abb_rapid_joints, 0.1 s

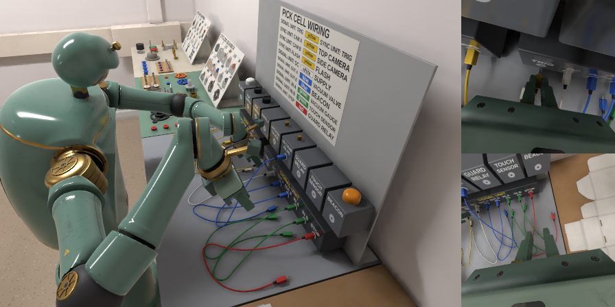R joints 118 84 -73 126 128 -114 79, 455 -379 257, 50 0 -87, 0 -100 0, 22. L joints 85 6 -74 79 76 -107 102, 633 -13 54, 50 0 -87, 0 -100 0, 12. Torso joints 227. Camera 281 -844 742, 23 78 -58, 96 -29 0
T_ROB_R: MoveAbsJ [118.3,84.2,-73.0,126.5,127.7,-113.6,79.4], vmax, fine, tool0;
T_ROB_R: g_MoveTo 21.7;
T_ROB_L: MoveAbsJ [85.2,5.6,-74.3,79.0,75.8,-107.1,101.5], vmax, fine, tool0;
T_ROB_L: g_MoveTo 11.7;
Set_torso [227.4];

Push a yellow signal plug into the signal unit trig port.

T_ROB_L: MoveAbsJ [85.5,4.9,-73.9,76.5,75.1,-105.6,99.3], vmax, fine, tool0;
T_ROB_L: g_MoveTo 0.0;
